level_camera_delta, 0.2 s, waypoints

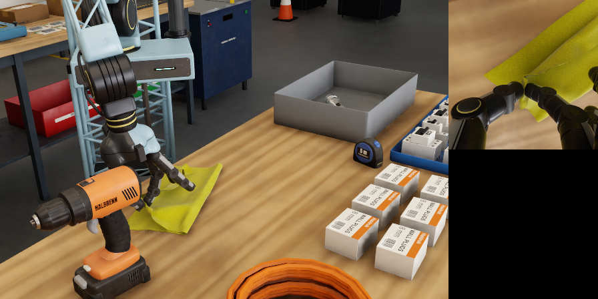R -196 584 988, 11 99 7, 82 -12 56, 0, tips 0 -11 177, 30 94 176, 0 10 179, -30 103 174. Camera 641, -1 43 90, 100 3 0

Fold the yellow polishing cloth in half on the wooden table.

R493518500501491499500t500521489i500500500m500468482r500505496
